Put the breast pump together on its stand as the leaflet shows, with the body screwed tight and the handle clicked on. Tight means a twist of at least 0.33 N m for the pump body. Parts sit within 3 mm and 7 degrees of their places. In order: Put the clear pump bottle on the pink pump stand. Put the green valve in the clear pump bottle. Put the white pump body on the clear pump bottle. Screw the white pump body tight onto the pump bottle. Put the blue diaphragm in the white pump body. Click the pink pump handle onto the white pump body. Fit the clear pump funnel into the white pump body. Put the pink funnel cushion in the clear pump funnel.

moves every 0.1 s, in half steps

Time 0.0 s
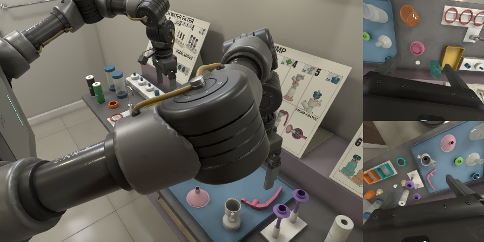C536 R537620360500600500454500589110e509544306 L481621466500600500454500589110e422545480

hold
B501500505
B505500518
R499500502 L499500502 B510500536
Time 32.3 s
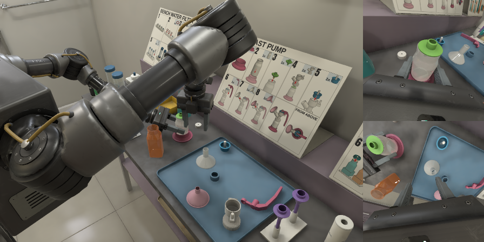C536 R507639427500600501594501466060e519541375 L496665463592537486485501401051e385604497

R537500409497492500500e537484424
R536500410499492502500e542500418
R533504408499492502500e547516409
R533504408500492500500e541518410
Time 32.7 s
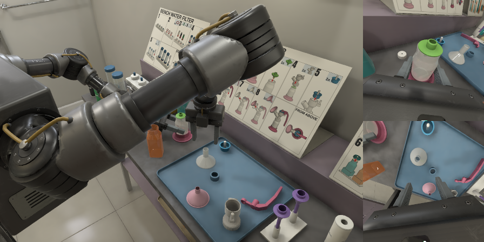C536 R514640409499600500596501471060e528541358 L496665463592537486485501401051e385604497

R531506406500492500503e532510412
R528506407500492500500e531518406
R525508404498492499500e532530399
R528508401498492499500e525530398
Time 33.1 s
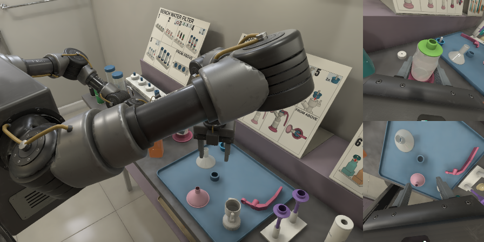C536 R519641391500600501597500476063e534545339 L496665463592537486485501401051e385604497

R531506403500494500500e514518399
R531506403499494502500
R526508407499492502500
R525516414
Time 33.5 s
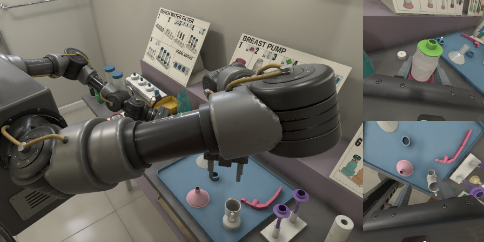C536 R524643372499600501598501481063e536549319 L496665463592537486485501401051e385604497

R526526425498494499500
R522536443
R513540459
R506538477500498500500
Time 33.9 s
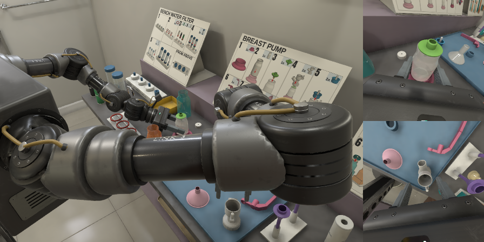C536 R528650361500600500599500483063e535555307 L496665463592537486485501401051e385604497

R503530487
R501516496
hold
R500500500
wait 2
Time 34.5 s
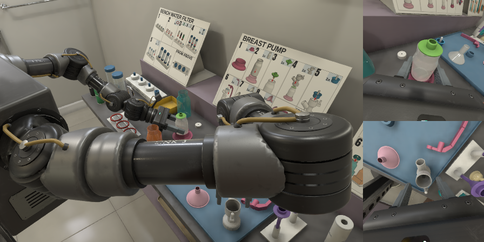C536 R528653360500600500599501484063e536558306 L496665463592537486485501401051e385604497

R500506500
R500512500
R500522500
R502526501e505524504
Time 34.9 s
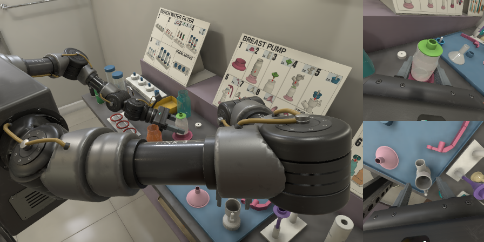C536 R528656360499600500599501484063e536559306 L496665463592537486485501401051e385604497

R502528501e505530504
R503526500e503528503
R501520498e502518501
R501514498
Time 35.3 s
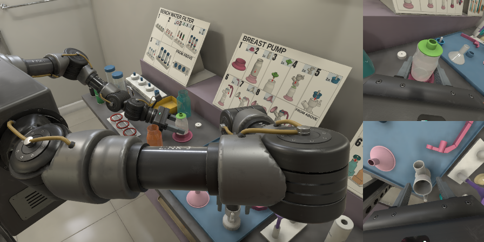C536 R529660360499600500599501484063e537564307 L496665463592537486485501401051e385604497

R500506500
hold
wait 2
R497500500500502500489
R496500502500502500467
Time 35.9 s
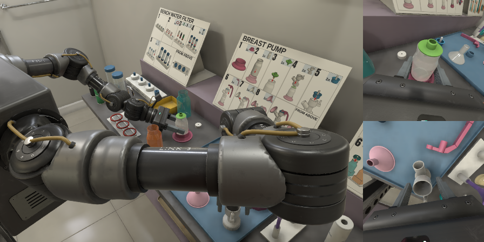C536 R529661360500600500599500483063e537564307 L496665463592537486485501401051e385604497

hold
hold
hold
hold
hold
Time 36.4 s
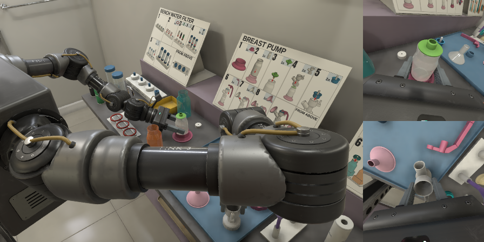C536 R528661361500600500599500483042e537564307 L496665463592537486485501401051e385604497

R498484499500496500500
R497468500500494500500
R498450506500490500500
R497440510498488499500
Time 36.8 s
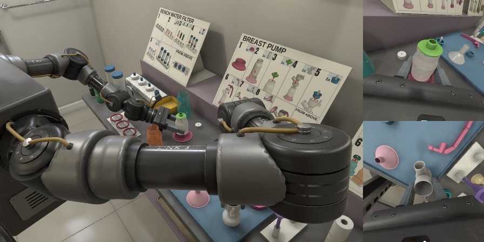C536 R528654361500600500599501488042e536562306 L496665463592537486485501401051e385604497

R493438520498482499500
R488442529500476500500
R483454543500470500500
R479462553500466500500
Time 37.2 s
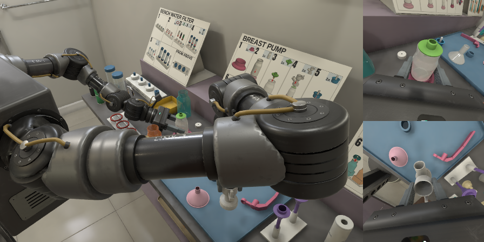C536 R526644367500600500600500505042e536556310 L496665463592537486485501401051e385604497

R477468562500464500500e500462565
R477470565499464502500
R479470563500464500500
R477470562500464500500
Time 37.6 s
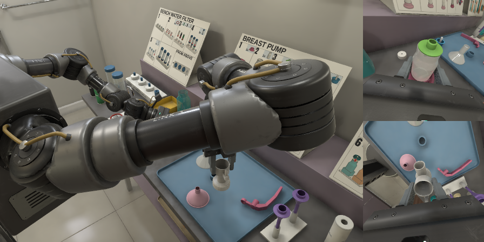C536 R522638380500600500596500529042e536549323 L496665463592537486485501401051e385604497

R479470560502464501500
R477470562502464501500
R477472562500464500500
R476472563500462500500
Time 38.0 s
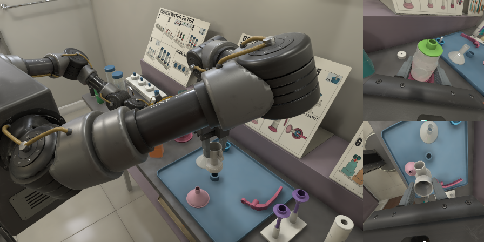C536 R517632392500600500586500551042e534544335 L496665463592537486485501401051e385604497

R476474563500464500500
R475474565500464500500e479470560
R473480566501464498500
R472484571501464498500
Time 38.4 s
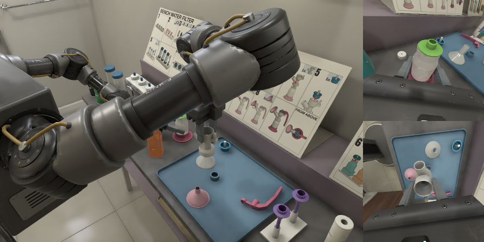C536 R513628404500600500571500571042e530539347 L496665463592537486485501401051e385604497

R472490578502464501500
R472492581500464500500
R472494581500464500500
R472494581500466500500
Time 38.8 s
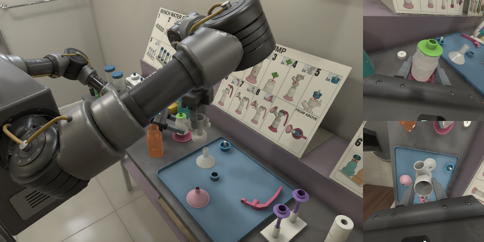C536 R507627420500600500551500586042e525538362 L496665463592537486485501401051e385604497

R469494584502464501500
R469494584501464498500
R470494579501464498500
R474494578501464498500
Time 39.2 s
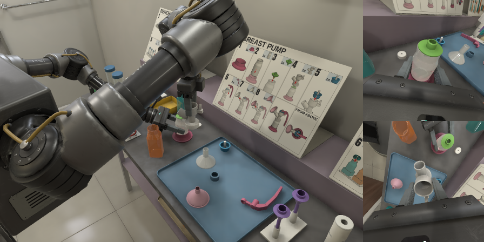C536 R502625436500600500529500596042e516537377 L496665463592537486485501401051e385604497

R474494578502466501500
R474496578500466500500
R472496578500464500500
R472498578501464498500
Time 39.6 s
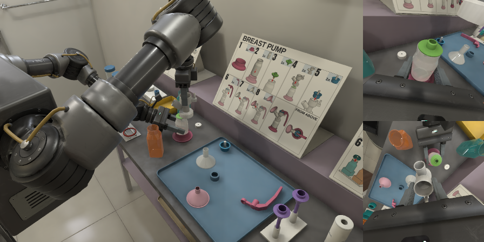C536 R497625451500600499506501600042e505538390 L496665463592537486485501401051e385604497

R473506574501464498500
R476516563501466498500
R484526544500470500500
R490530528502476501500
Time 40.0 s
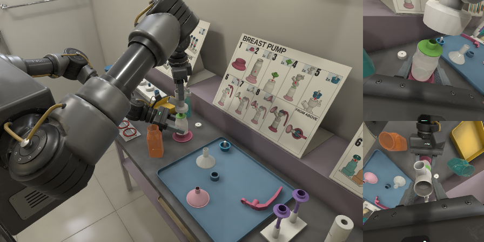C536 R493628463500600499484501599042e494541401 L496665463592537486485501401051e385604497

R495532512502482501500
R497528503503488500500
R498516499
R498506499
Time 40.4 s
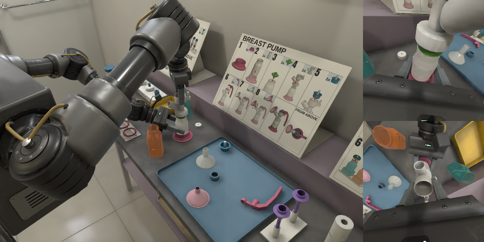C536 R492633463500600500477500597042e493544402 L496665463592537486485501401051e385604497

hold
hold
R500502500497500500500
R500504500
R498506499
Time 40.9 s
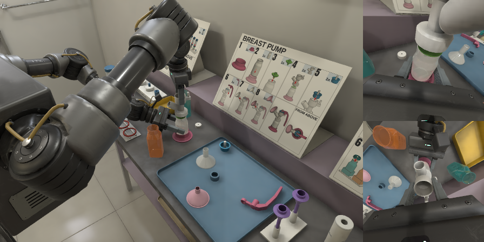C536 R492633464500600499477501597042e492545403 L496665463592537486485501401051e385604497

R496506499
R498508499
R498510499
R500510500
